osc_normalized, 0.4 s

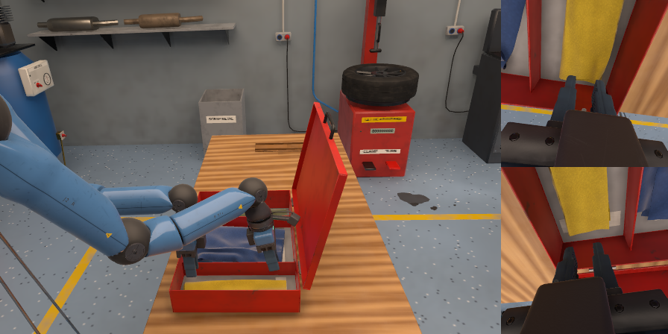R 616 -275 123, 14 -17 -97, 62 78 -5, 24. L 440 -132 102, -3 -4 -100, -62 -78 5, 24. Base. Camera 99 -907 834, 52 72 -45, 80 -60 -4

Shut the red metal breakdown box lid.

[0.000, 0.043, 0.110, 0.062, -0.036, 0.001, 0.50, 0.012, 0.012, 0.082, 0.060, -0.045, 0.001, 0.50, 0.000, 0.000, 0.000]
